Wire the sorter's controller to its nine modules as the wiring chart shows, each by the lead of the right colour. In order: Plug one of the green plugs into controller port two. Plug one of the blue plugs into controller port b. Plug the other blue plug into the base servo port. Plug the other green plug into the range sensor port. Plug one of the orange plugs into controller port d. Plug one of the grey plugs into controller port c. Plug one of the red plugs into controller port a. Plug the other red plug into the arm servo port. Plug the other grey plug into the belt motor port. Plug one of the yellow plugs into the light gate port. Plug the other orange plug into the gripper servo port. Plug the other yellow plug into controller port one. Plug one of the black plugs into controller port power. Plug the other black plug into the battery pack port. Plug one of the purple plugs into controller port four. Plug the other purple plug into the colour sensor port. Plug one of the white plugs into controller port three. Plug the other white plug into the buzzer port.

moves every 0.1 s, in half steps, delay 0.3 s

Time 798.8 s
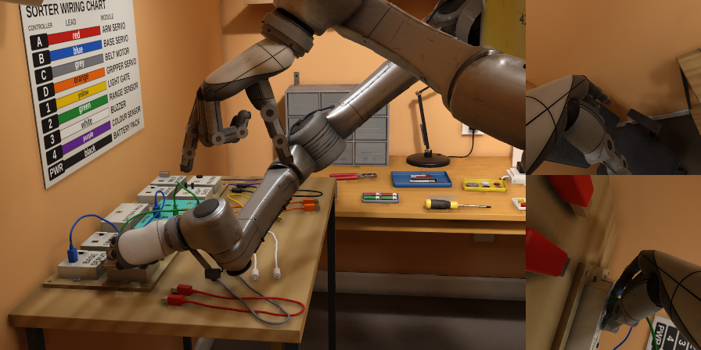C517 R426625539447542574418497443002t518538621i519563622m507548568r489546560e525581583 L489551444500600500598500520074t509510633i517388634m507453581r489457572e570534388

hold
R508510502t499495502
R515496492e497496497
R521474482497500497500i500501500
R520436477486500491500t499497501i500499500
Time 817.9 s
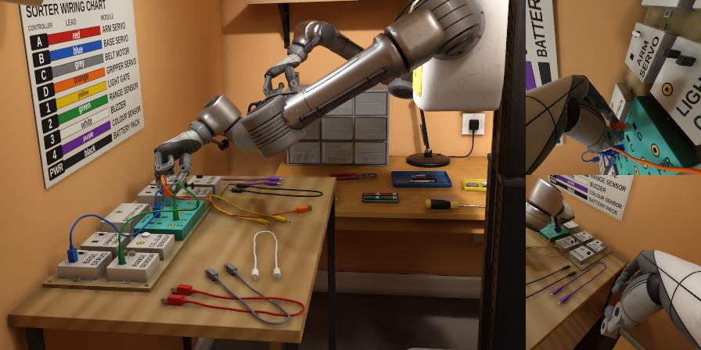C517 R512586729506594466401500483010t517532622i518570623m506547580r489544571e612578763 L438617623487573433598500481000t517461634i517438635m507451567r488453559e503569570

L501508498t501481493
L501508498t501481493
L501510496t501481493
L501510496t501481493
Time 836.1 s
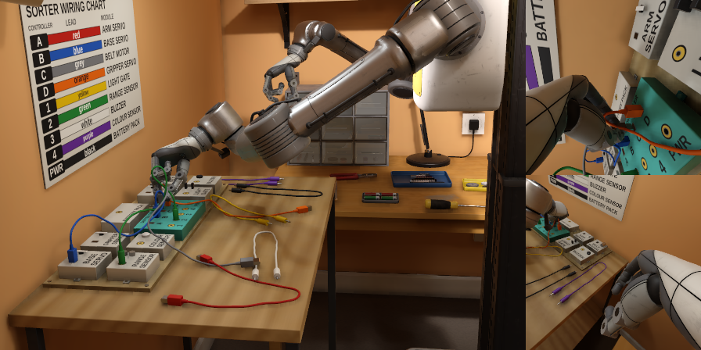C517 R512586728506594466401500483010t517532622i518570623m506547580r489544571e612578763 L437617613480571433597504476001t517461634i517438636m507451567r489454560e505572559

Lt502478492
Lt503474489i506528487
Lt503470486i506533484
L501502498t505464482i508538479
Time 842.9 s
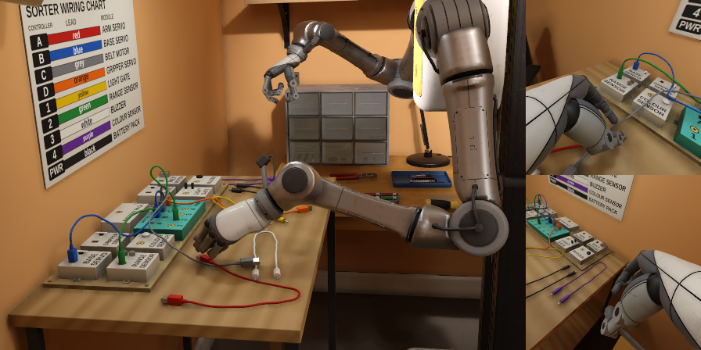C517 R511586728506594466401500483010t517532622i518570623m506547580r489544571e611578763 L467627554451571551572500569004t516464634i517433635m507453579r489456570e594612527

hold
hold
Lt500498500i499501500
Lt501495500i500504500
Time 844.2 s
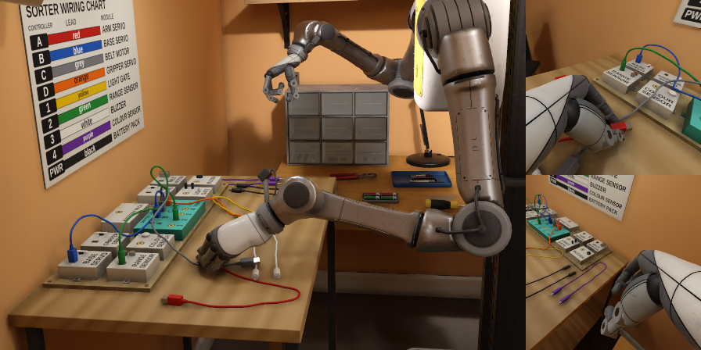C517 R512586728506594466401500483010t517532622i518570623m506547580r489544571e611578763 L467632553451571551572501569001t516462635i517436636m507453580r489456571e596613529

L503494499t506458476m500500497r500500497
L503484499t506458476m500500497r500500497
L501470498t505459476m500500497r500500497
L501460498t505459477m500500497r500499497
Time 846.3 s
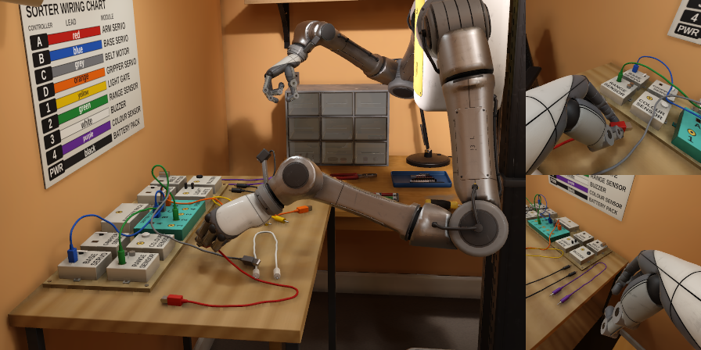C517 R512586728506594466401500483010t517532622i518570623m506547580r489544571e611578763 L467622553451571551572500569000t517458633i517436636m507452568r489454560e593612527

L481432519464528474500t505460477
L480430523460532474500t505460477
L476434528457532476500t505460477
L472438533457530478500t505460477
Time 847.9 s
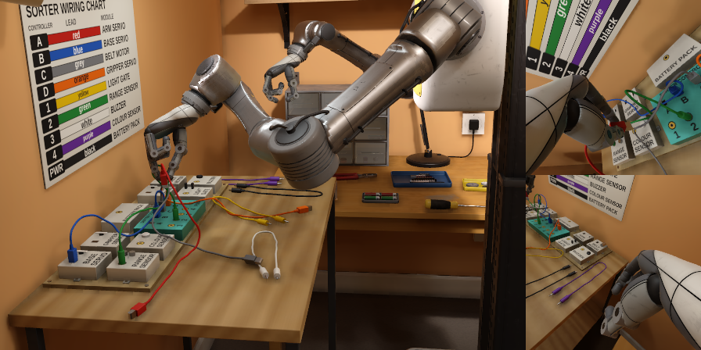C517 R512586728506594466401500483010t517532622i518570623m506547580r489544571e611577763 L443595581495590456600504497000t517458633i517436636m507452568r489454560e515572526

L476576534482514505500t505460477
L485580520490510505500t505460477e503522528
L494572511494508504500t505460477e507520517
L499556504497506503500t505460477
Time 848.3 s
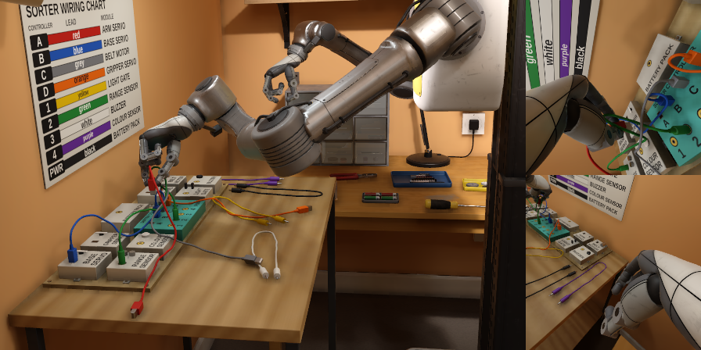C517 R512586729506594466401500483010t517532622i518570623m506547580r489544571e612578763 L436603590485575436598503481000t517458633i517436636m507452568r489454560e508570538

L502534501499504502500t505460477
L503516499t505460477
Lt505460477
Lt505460477
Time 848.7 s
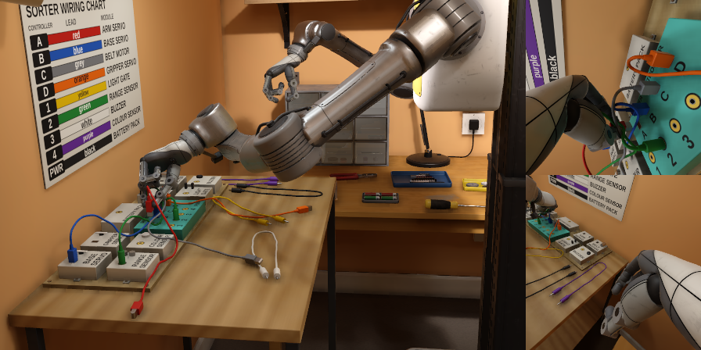C517 R512586728506594466401500483010t517532622i518570623m506547580r489544571e612577763 L433616593480571432597505476000t517458633i517436636m507451568r489454560e509573543

Lt505460477
Lt505460477
Lt505460477
L503500497t505460477
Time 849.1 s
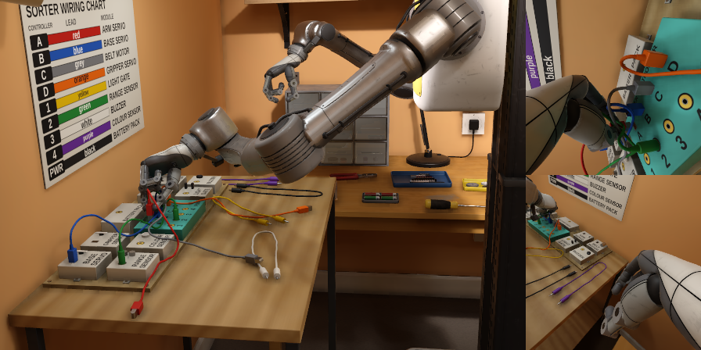C517 R512586728506594466401500483010t517532622i518570623m506547580r489544571e612578763 L434617593479571433597505475000t517458633i517436636m507451568r489454560e510574543

Lt505460477
L501498496t505460477
Lt505460477
Lt505460477
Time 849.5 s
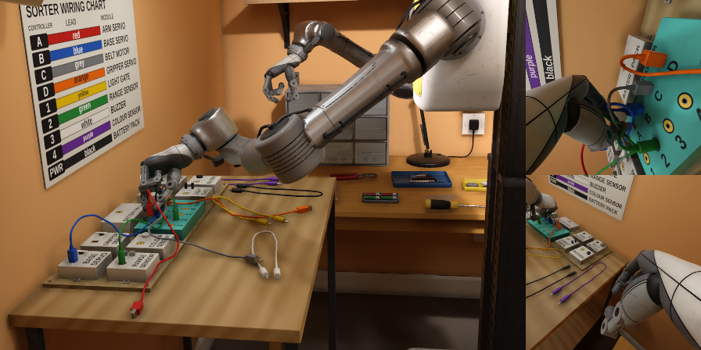C517 R512586728506594466401500483010t517532622i518570623m506547580r489544571e612578763 L434617593479571433597505475000t517458633i517436636m507451568r489454560e510574542

Lt505460477
L503500499t505460477
L503504499497498501500t505460477
L503506499t505460477
L503506499t505460477
L503508499t505460477
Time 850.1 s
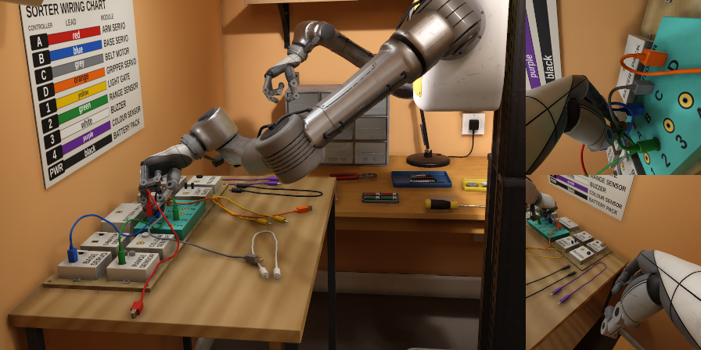C517 R512586728506594466401500483010t517532622i518570623m506547580r489544571e612578763 L434617593479571433597505476000t517458633i517436636m507451568r489454560e510574542

L503510497t505460477
L501508496t505460477
L501506498t505460477
L503504499t505460477
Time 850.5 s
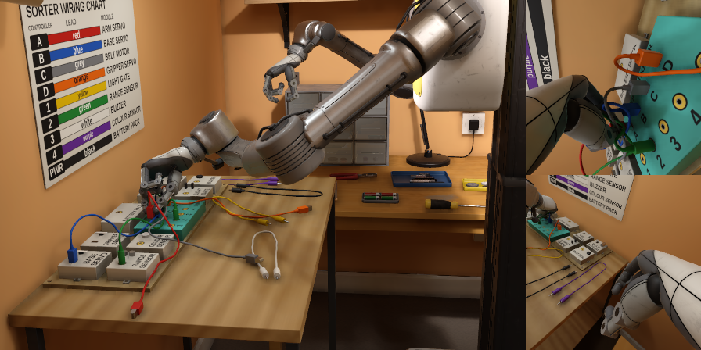C517 R512586729506594466401500483010t517532622i518570623m506547580r489544571e612578763 L434618593480570432597505476000t517458633i517436636m507451568r489454560e510575543

Lt505460477
Lt505460477
Lt505460477
L503504497t505460477
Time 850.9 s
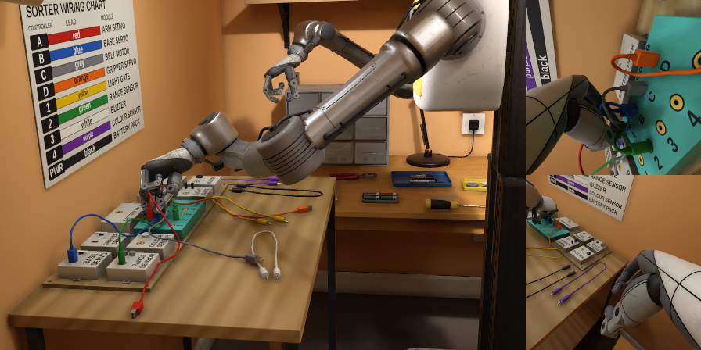C517 R512586729506594466401500483010t517532622i518570623m506547580r489544571e612578763 L434619593480570432597505476000t517458633i517436636m507451568r489454560e510576544

L501508496t505460477
L501516496t505460477
L502522494t505460477
L502524492t505460477
L501524490t506460477
Lt506460477
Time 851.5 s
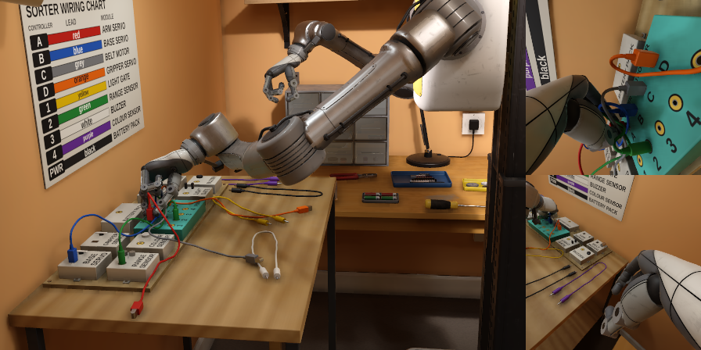C517 R512586729506594466401500483010t517532622i518570623m506547580r489544571e611578763 L434620593480570432597505476000t517458633i517436636m507451568r489454560e510576544

L501518492t506460477
Lt506460477
Lt506460477
Lt506460477
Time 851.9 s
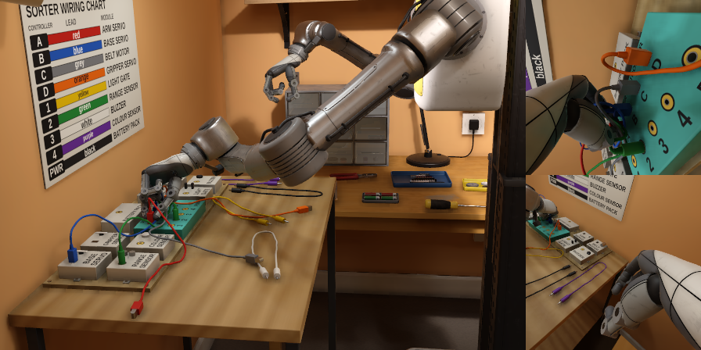C517 R512586729506594466401500483010t517532622i518570623m506547580r489544571e611578763 L434622593480570432597505476000t517457633i517436636m507451568r489454560e511577544

Lt505464480i509542476m500500501r500500501
Lt501481492i504525489m500502504r500501504
Lt499503500i501503498m500502509r500500507
Lt498511501i498495499m500501510r500502509
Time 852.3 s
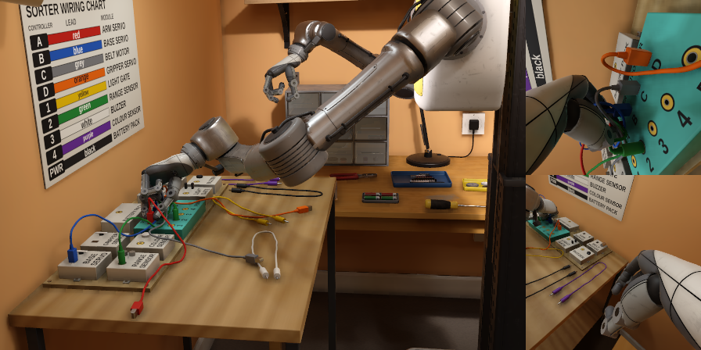C517 R512586729506594466401500483010t517532622i518570623m506547580r489544571e611578763 L434622593480570432597505476000t517457633i517436636m507451568r489454560e511577544

Lt498512501i494494499r500502507
Lt498511501i497495500m500499504
Lt498510501i498498500
Lt498510501i499500500
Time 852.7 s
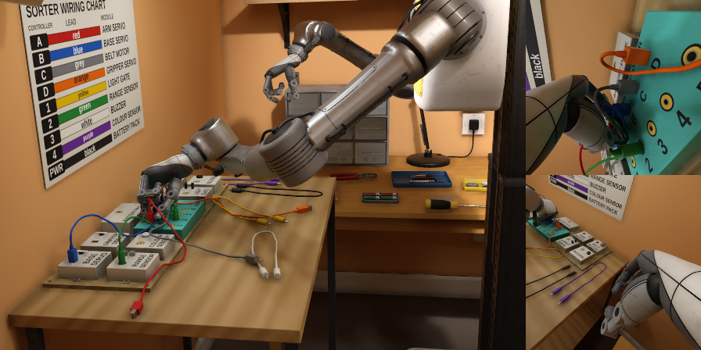C517 R512586728506594466401500483010t517532622i518570623m506547580r489544571e611578763 L433623593480571432597505476001t517461633i519434635m507454576r489455567e511577544

L506498500
L510482509t498509502
L511458518
L512430523i500501500e480476508
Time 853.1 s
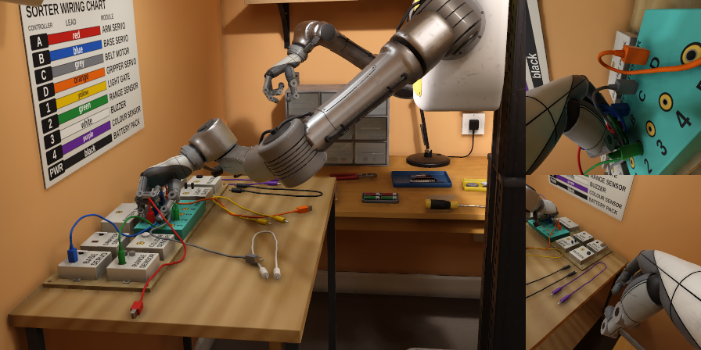C517 R512586729506594466401500483010t517532622i518570623m506547580r489544571e611578763 L433623592480571432597504477009t516466633i516430635m507453580r489457571e511577544

L510414520e477468507
L508418515t500499500e479468508
L503432509t501495499
L501446504t501494499
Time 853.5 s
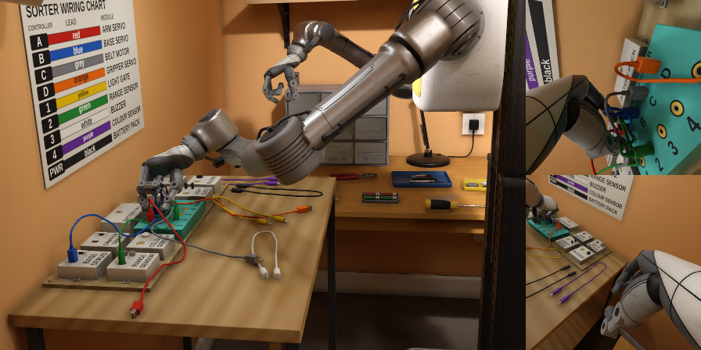C517 R511586728506594466401500483010t517532622i518570623m506547580r489544571e612578763 L434616596480571432597505476016t514474635i516430635m507453580r489457571e509575545

L501464503
hold
L503494499t500499500
Lt500499500
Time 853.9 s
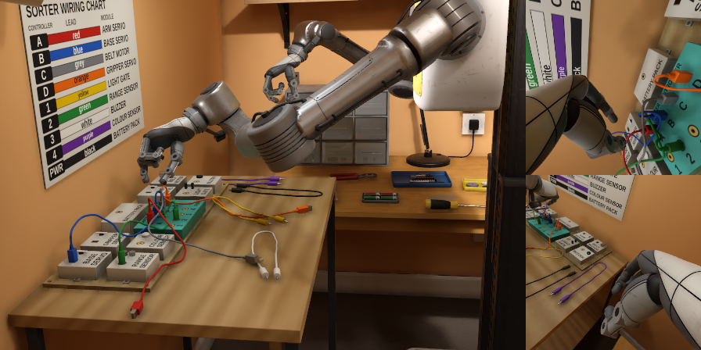C517 R512586728506594466401500483010t517532622i518570623m506547580r489544571e612577763 L435602598479570432597505476014t515472635i517431635m507453580r489457571e506569546

hold
Rt500499501i500502502
Rt498493506i498511508
Rt495478512i497526512
Rt493465510i498532509
Rt494468504i500526503
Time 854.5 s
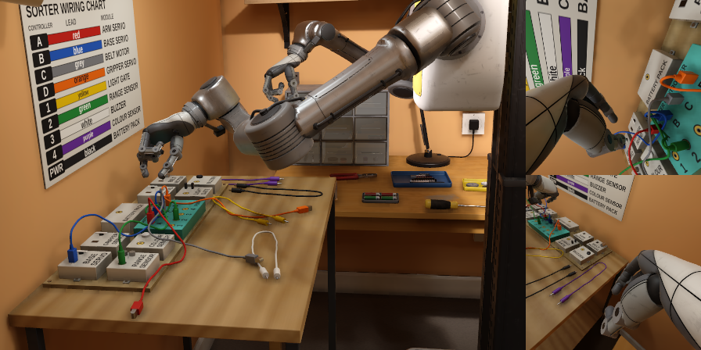C517 R512586728506594466401500483011t517532623i518570624m506547580r489544571e612577763 L435599599480570432597505476010t515468634i517431635m507453580r489457571e505569546

Ri501516498
Rt499491498
hold
hold
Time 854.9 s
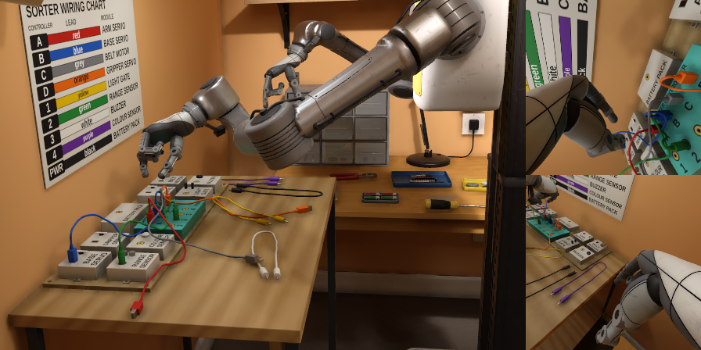C517 R512586728506594466401500483061t510499635i515605636m506547580r489544571e612577763 L435599599480570432597505476010t515468634i517431635m507453580r489457571e505569546

L513488481512504495500
L523476461526508492500
L532464439540512488500
L538458428547514486500
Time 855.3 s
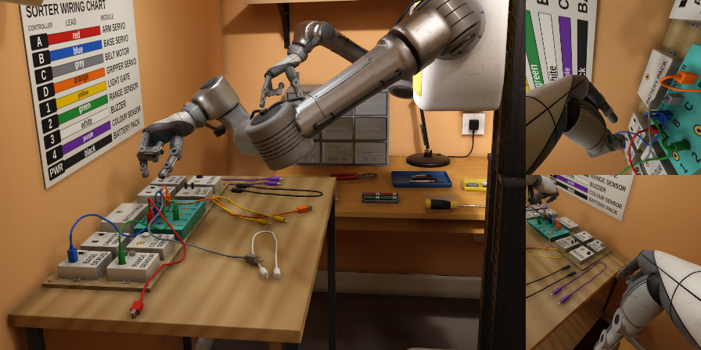C517 R512586728506594466401500483073t509490633i516612634m506547580r489544571e612577763 L435599599480570432597505476010t515468634i517431635m507453580r489457571e505569546

L540454423550514483500e557484376
L540456423550514481500e564476380
L539456424549514478500
L540458423550516476500
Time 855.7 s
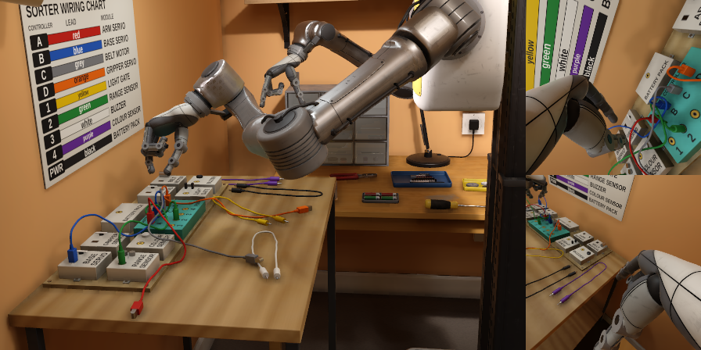C517 R512586728506594466401500483073t509490633i516612634m506547580r489544571e612577763 L441594590481586453595504470010t515468634i517431635m507453580r489457571e512569528

L540458423550516474500
L537458424549514474500
L536460430546512475500
L532466435542512476500
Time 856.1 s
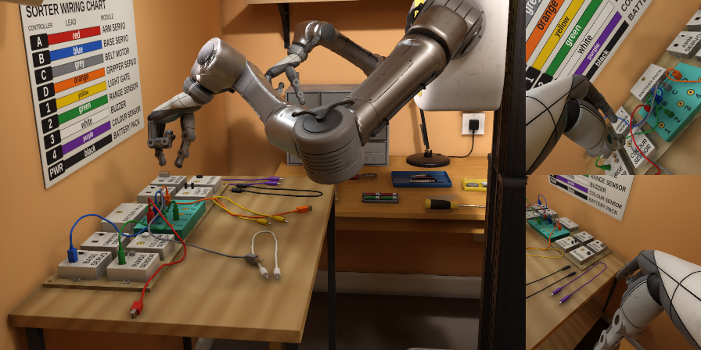C517 R512586728506594466401500483073t509490633i516612634m506547580r489544571e612577763 L449586576492599486592502460010t515468634i517431635m507453580r489457571e527563504

L526472445534510480500
L521476456526508483500
L514486475516504490500
hold
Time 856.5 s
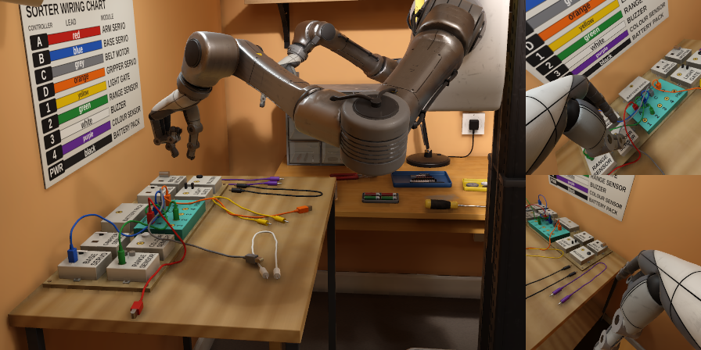C517 R512585728506594466401500483073t509490633i516612634m506547580r489544571e612578763 L457578563509598518588501452010t515468634i517431635m507453580r489457571e541555489

hold
hold
hold
hold
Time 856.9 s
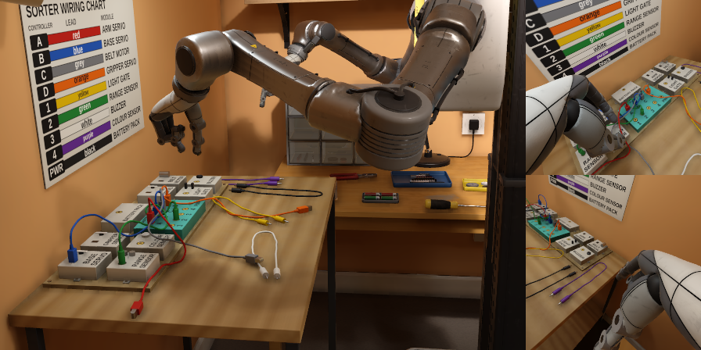C517 R512585728506594466401500483073t509490633i516612634m506547580r489544571e611577763 L460575558517594530586501449010t515468634i517431635m507453580r489457571e546553485

L502498501
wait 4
B501504504
B503514516
B505529533
L499502489503500499500 B507542548
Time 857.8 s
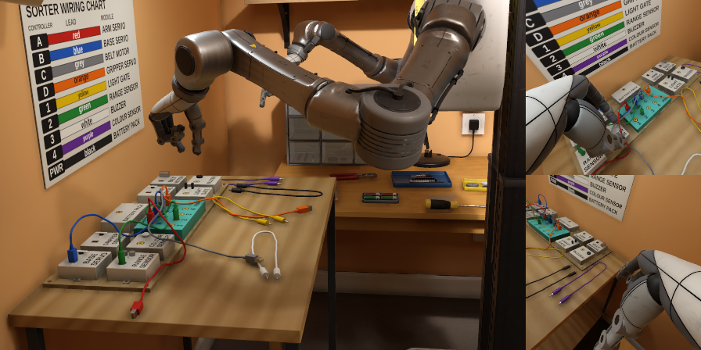C517 R512586728506594466401500483073t509490633i516612634m506547580r489544571e611577763 L460575558517594529586500449010t515468634i517431635m507453580r489457571e545553485

B508553559
L501502490 B509560567
B509563570
B508560568
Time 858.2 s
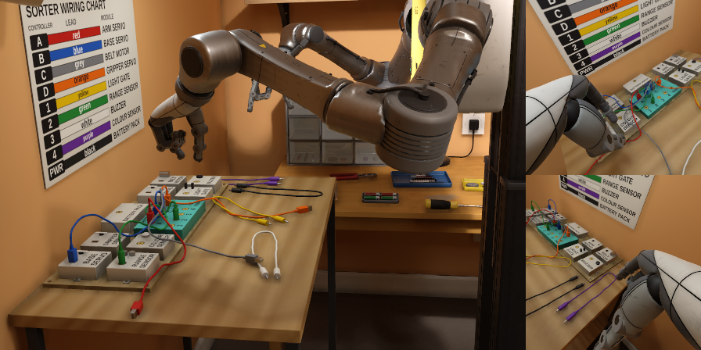C517 R503586715508594466403500477073t509490633i516612634m506547580r489544571e596578752 L462575542515594530589500455010t515468634i517431635m507453580r489457571e553553470

B507554562
B507545552
B506532537
B503518521
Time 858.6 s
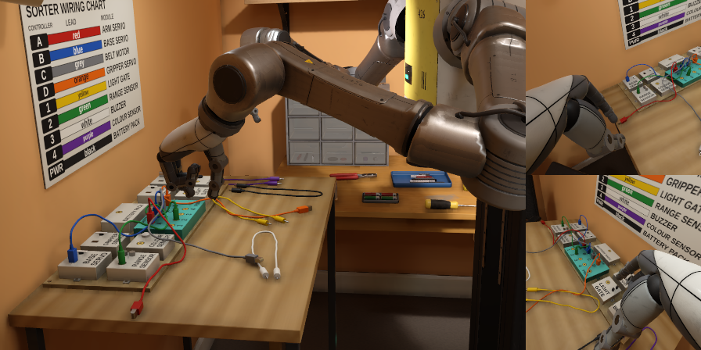C517 R477586660515594469410500457073t509490633i516612634m506547580r489544571e565577721 L474576482509594534597500474010t515468634i517431635m507453580r489457571e577553436

hold
hold
hold
hold
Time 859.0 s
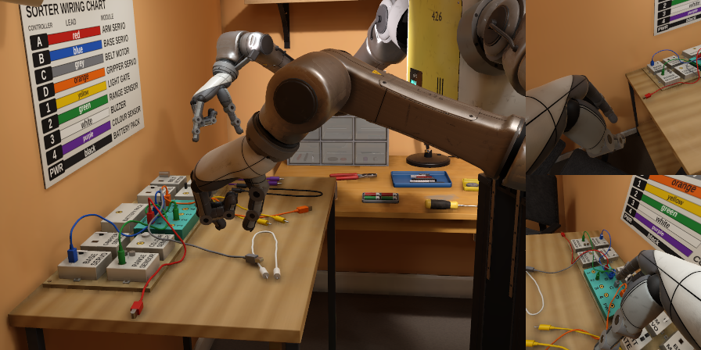C517 R470585630518594472415501447073t509490633i516612634m506547580r489544571e549577701 L487576453505594535599500486010t515468634i517431635m507453580r489457571e593553419

hold
hold
hold
hold
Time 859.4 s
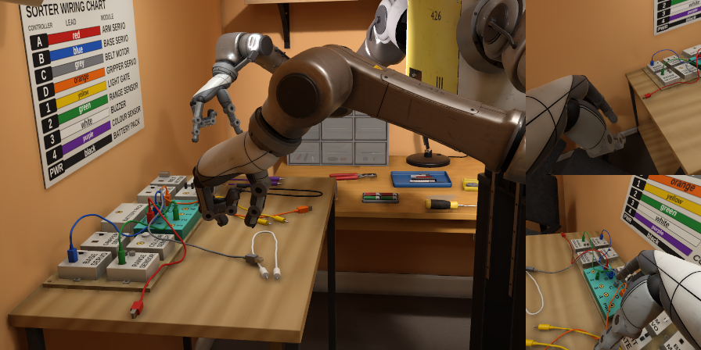C517 R469586631518594471415500447073t509490633i516612634m506547580r489544571e549577701 L487575454505594534599500486010t515468634i517431635m507453580r489457571e593553419

hold
hold
hold
hold
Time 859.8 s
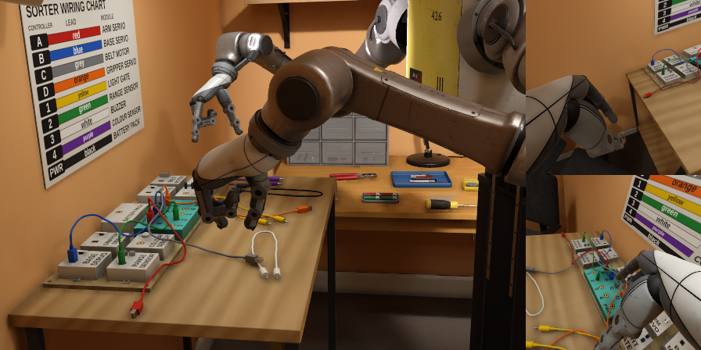C517 R470585631518594471415500447073t509490633i516612634m506547580r489544571e549577701 L487575454505594534599500486010t515468634i517431635m507453580r489457571e593553419

hold
hold
hold
hold
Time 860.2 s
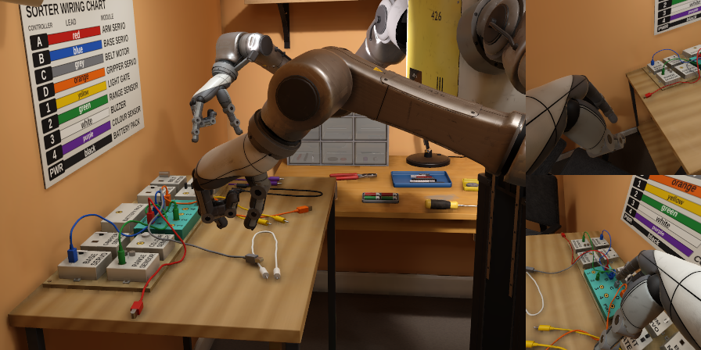C517 R469585631518594471415500447073t509490633i516612634m506547580r489544571e549577701 L487575454505594534599500486010t515468634i517431635m507453580r489457571e593553419

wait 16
R494506473496504499500t501505501i500492502
R486514445495510496500t501508501i500489502
R477522415491516495500t502510501i500487501
R474524399489520496500t502510500i500489500
R473528390487520496500t502510500i500491500e458560417
R473528388487520496500t502509500i500491500
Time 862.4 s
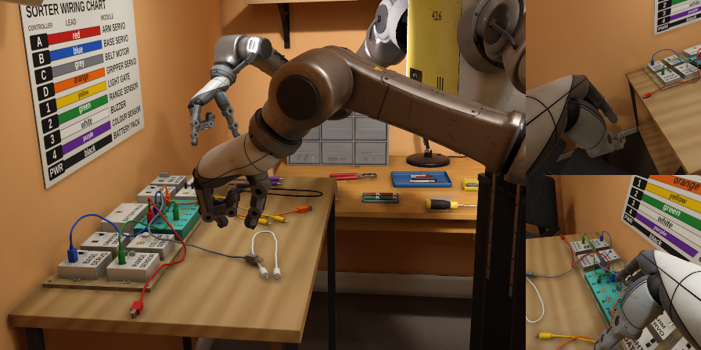C517 R468587625519593469414500450065t509495634i516605636m506547580r489544571e546580698 L487575454505594534599500486010t515468634i517431635m507453580r489457571e593553419

R471528388487522496500t502509500i500490500
R471530388486522498500t502510500i500490500
R473530388485522499500t502510500i500490500
R473530388487522500500t501509500i500490500
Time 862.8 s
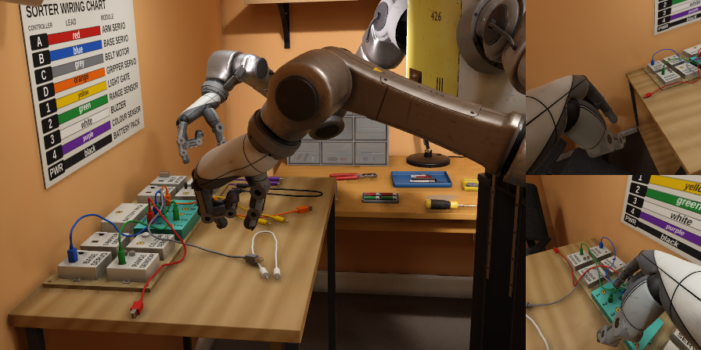C517 R462593603518589459408501462046t511507634i516592636m506547580r489544571e538590683 L487575454505594534599500486010t515468634i517431635m507453580r489457571e593553419

R473528388487522500500t501508500i500494500
R473530388485522499500t501507500i500493500
R473530388485522499500i500498499
R473532388485522499500t500509498i501485497m500500499r500500499
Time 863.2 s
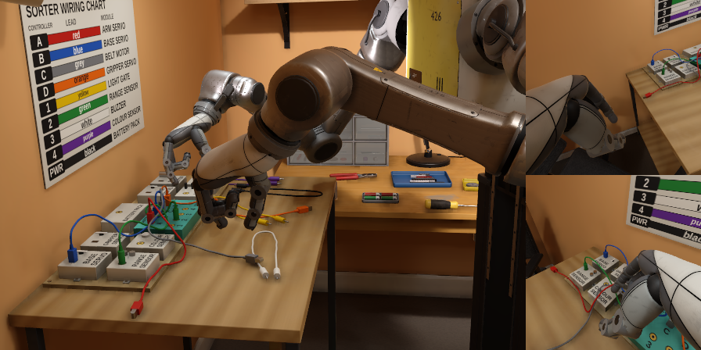C517 R455599580513585448403500476028t513519634i516579636m506547580r489544571e533600662 L487575454505594534599500486010t515468634i517431635m507453580r489457571e593553419

R473530388485522501500t500499500i500498500m500501500r500499500e506518392
R473532388485522501500t500501500e489502425
R477532398487522502500t500508499i500495499e473488455
R479532411489520503500t502522494i503480493m500500497r500500497e468482469
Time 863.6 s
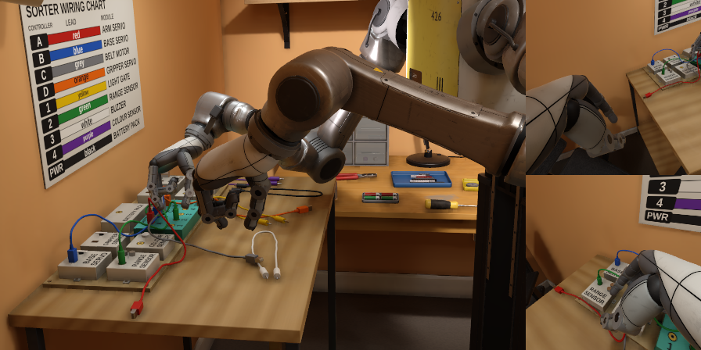C517 R449605556506579439400501491016t515527634i517572635m506547580r489544571e532607640 L487575453505594534599500486010t515468634i517431635m507453580r489457571e593553419

R483528429489516503500t500500501i499503500m500500501r500501500e474484470
R488524446491512501500r500500501e482488471
R495514471i498514504m500500502r500500502e492494480
Re497498491
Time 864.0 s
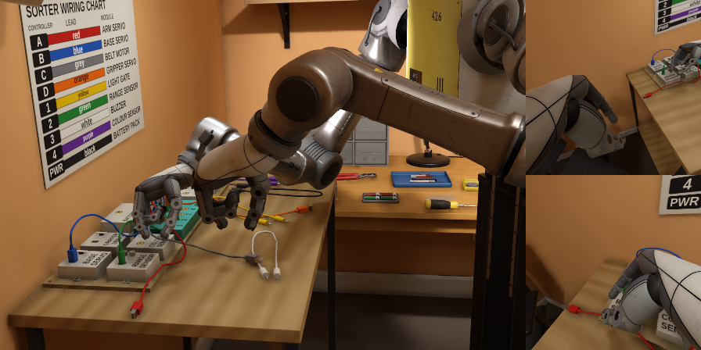C517 R443612534497574432400500505002t516536632i518562633m507547579r489543570e528605629 L487575453505594534599500486010t515468634i517431635m507453580r489457571e593553419

Rt500499500
R501498504
hold
hold
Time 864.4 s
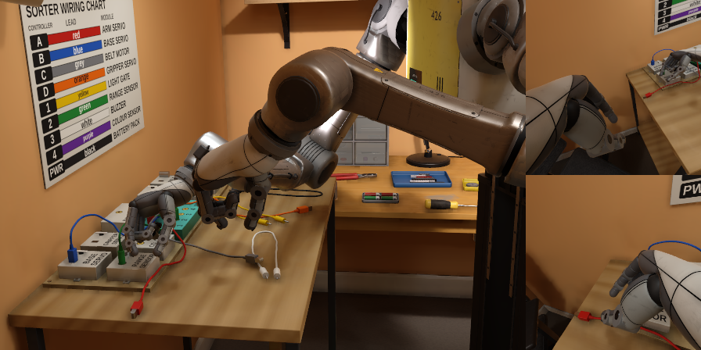C517 R441615526493571430400500510014t515529635i517572636m507547581r489543571e525604625 L487575453505594534599500486010t515468634i517431635m507453580r489457571e593553419

R499498502
R499498504
hold
hold
hold
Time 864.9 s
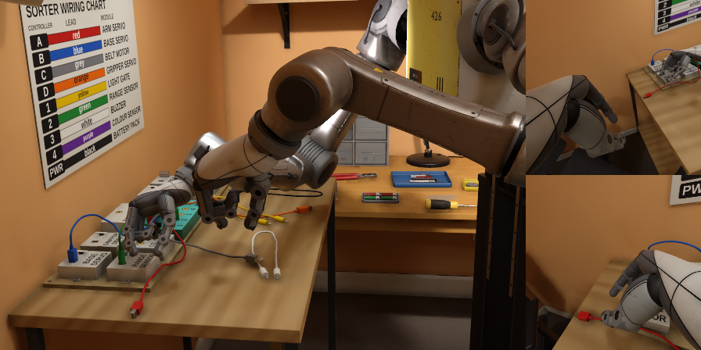C517 R441615527493571430401500510014t515529634i517572636m507547580r489543571e525604625 L487575453505594534599500486010t515468634i517431635m507453580r489457571e593553419

R499500464e471482486
R496504427497502501500e446462472
R492522409e443456454
R492542413e470470438
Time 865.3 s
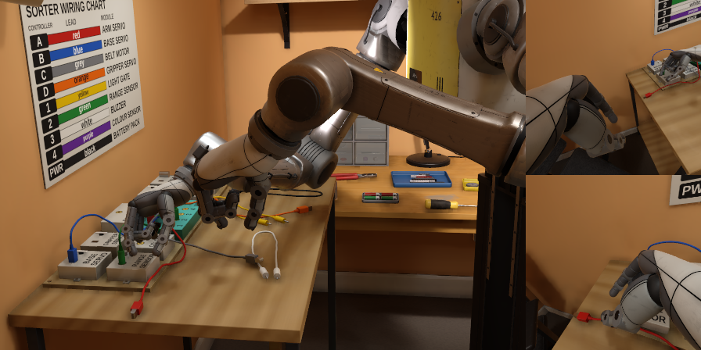C517 R441615526493571430401500510014t515529634i517572636m507547580r489543571e525604625 L487575454505594534599500486010t515468634i517431635m507453580r489457571e593553419

R496558446e499492445
R500564481e515508467
R503558503e518510485
R502540507e512508489
